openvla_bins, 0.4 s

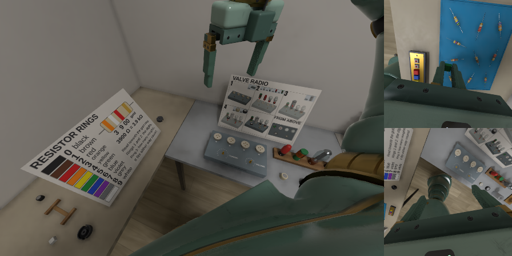R 90 -122 293, 0 64 77, 91 -32 26, 110. L -584 595 173, -6 72 69, -90 -34 28, 17. Base. Camera 610, 0 -64 -77

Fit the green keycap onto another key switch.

128 128 128 128 128 128 255 193 148 131 127 119 116 30 128 128 128
